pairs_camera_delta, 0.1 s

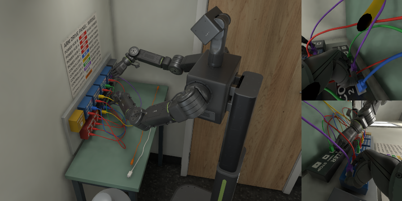R -239 -152 1745, -74 45 50, -18 59 -79, 9, tips 15 24 91, 14 55 92, 5 36 61, -9 34 54, -18 33 49. L -264 16 1719, -74 46 49, -17 58 -80, 10, tips 14 -23 90, 14 -55 92, 6 -36 62, -8 -34 55, -18 -33 50. Base. Camera 1975, 0 -80 -60

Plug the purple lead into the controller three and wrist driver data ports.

R: position x=+0 y=+0 z=+0 grip=-1 thumb thumb_x=+0 thumb_y=+1 thumb_z=+0 index index_x=+0 index_y=+0 index_z=+0 middle middle_x=+0 middle_y=+0 middle_z=+0 ring ring_x=+0 ring_y=+0 ring_z=+0 little little_x=-1 little_y=+0 little_z=-1 | L: position x=+0 y=+0 z=+0 grip=-1 thumb thumb_x=+1 thumb_y=-1 thumb_z=+0 index index_x=+0 index_y=+0 index_z=+0 middle middle_x=+0 middle_y=+0 middle_z=+0 ring ring_x=-1 ring_y=+0 ring_z=+0 little little_x=+1 little_y=+0 little_z=-1 | base forward=+0 left=+0 turn_left=+0.0
